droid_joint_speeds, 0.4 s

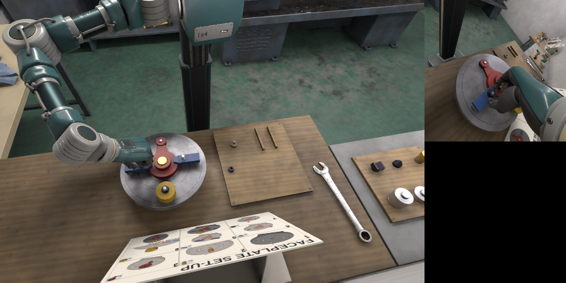R joints 81 74 -92 93 125 -80 -95, 432 -311 110, 1 1 -100, -29 96 0, 14, tips 15 27 124, 15 67 126, 6 43 74, -10 40 66, -22 40 59. Torso joints 752. Base. Camera 840 -230 734, -55 19 -82, 30 95 2

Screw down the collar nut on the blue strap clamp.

[0.12, -0.48, -0.11, -0.21, -0.35, -0.92, -1.36, 0.94, -0.001, 0.009, 0.002, 0.003, -0.020, 0.000, 0.000, 0.000, 0.000, 0.000, 0.000, 0.000, 0.002, -0.003, 0.002, -0.007, 0.000, 0.000, 0.000]
